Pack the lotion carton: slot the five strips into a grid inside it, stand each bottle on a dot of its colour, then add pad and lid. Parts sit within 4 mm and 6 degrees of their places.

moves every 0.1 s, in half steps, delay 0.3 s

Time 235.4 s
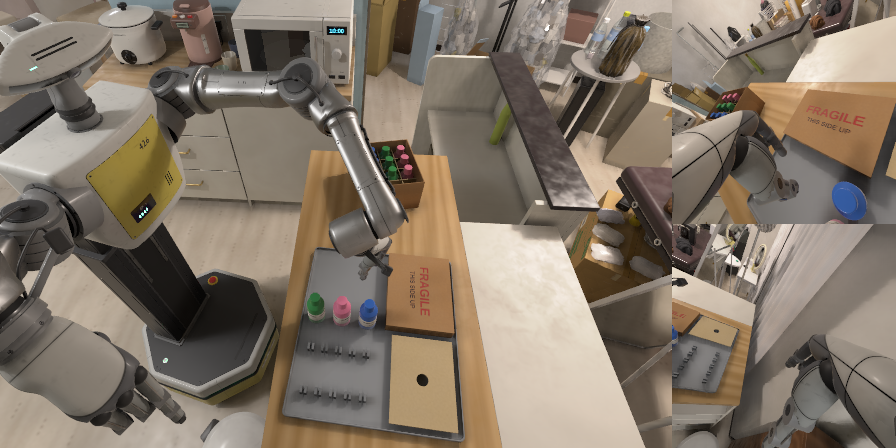C552 R439614278500600500588500452072t509490633i517608636m506547581r489543572e341594259 L519685363489599490442485420023t514477634i516422635m507453580r489456571e481603424

L500498485
hold
hold
hold
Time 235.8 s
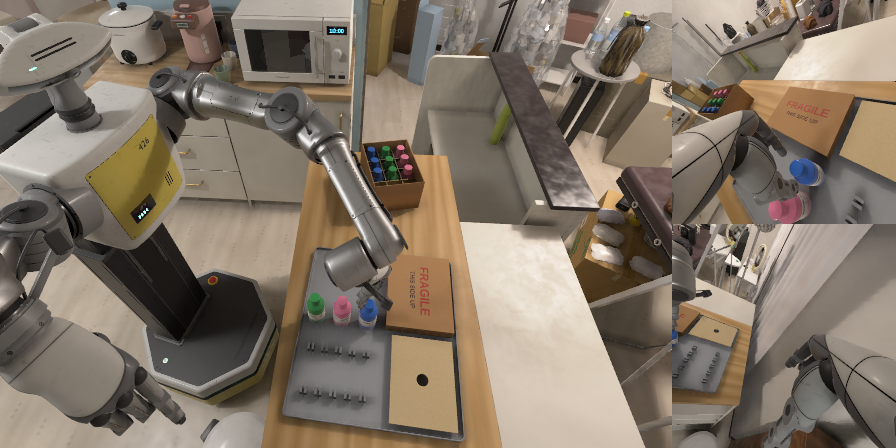C552 R439614278500600500588500452072t509490633i517608636m506547581r489543572e341594259 L517686347489599487442483420023t514477634i516422635m507453580r489456571e475609411

hold
hold
hold
hold
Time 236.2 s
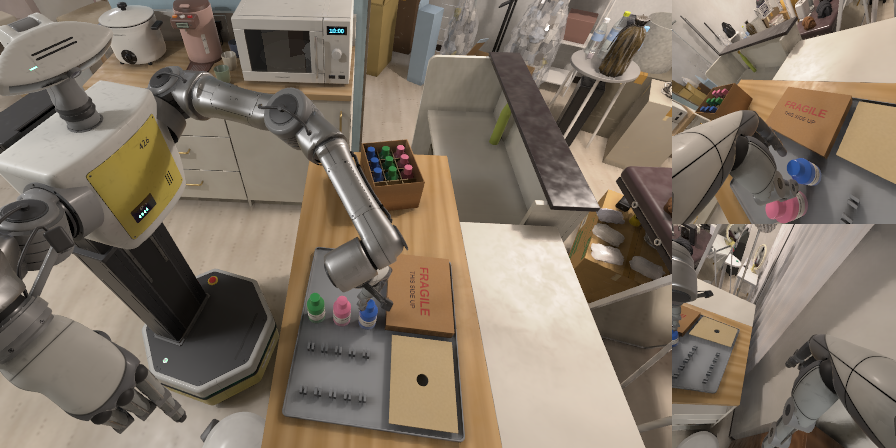C552 R439614278500600500588500452072t509490633i517608636m506547581r489543572e341594259 L518686346489599486442483421023t514477634i516422635m507453580r489456571e475609410

hold
L499504504
L502512506
L501522504
L499528504499500498500
L499524502
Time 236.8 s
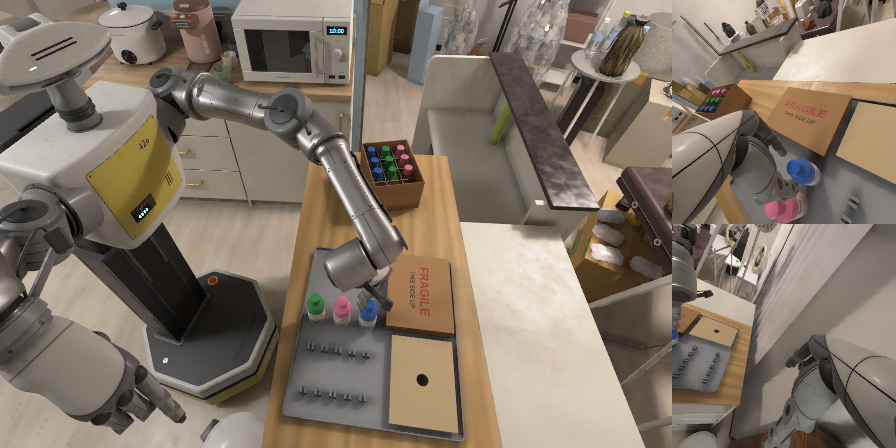C552 R439614278500600500588500452072t509490633i517608636m506547581r489543572e341594259 L518687346490599486442483421023t514477634i516422635m507453580r489456571e475609410

L499516502
L497506503
hold
hold
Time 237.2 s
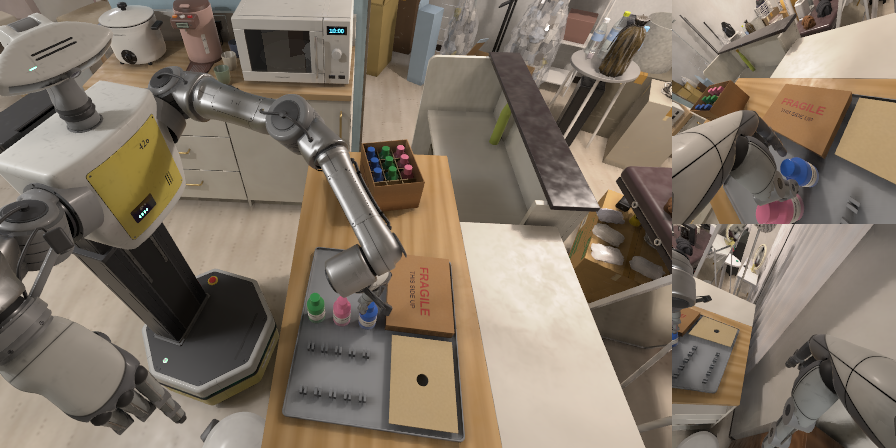C552 R439614278500600500588500452072t509490633i517608636m506547581r489543572e341594259 L518692347490599486442483421023t514477634i516422635m507453580r489456571e476613410

Lt500497500i500502500
Lt501494500i500505500
hold
Lt501495500i500505500
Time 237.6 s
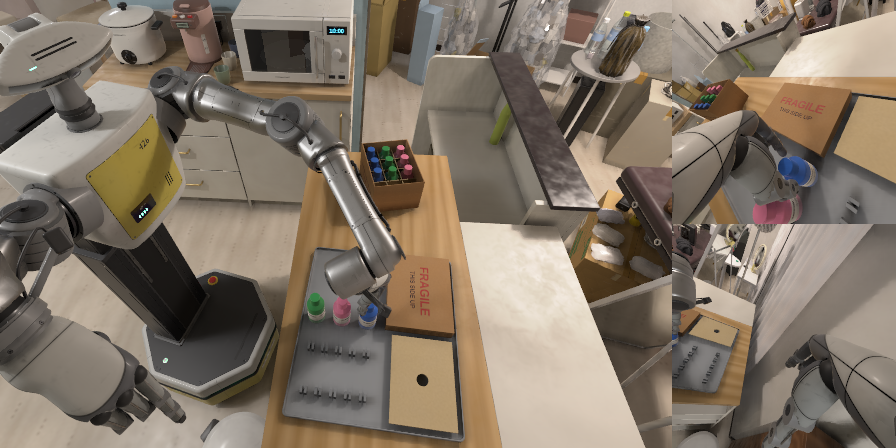C552 R439614278500600500588500452072t509490633i517608636m506547581r489543572e341594259 L518693347490599486441483421023t514477634i516422635m507453580r489456571e476613410

Lt501496500i500505500
Lt501496500i500505500
Lt501496500i500505500
Lt500499500i500501500
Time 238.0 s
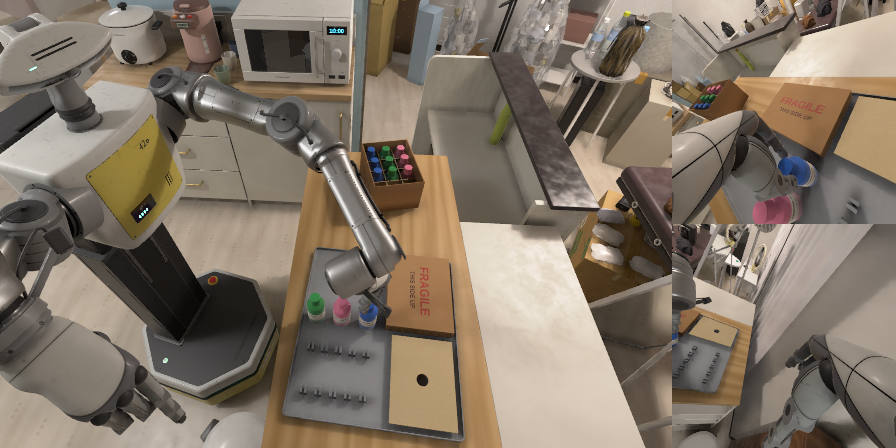C552 R439614278500600500588500452072t509490633i517608636m506547581r489543572e341594259 L518693347490599486441483421014t515470634i517427635m507453580r489456571e476613410

Lt500494498i500506498m500500499r500500499
Lt501489497i501511497m500500497r500500497
Lt501485496i502514496
Lt501486496m500500496r500500497
Lt501485496i502514496m500500497r500500497
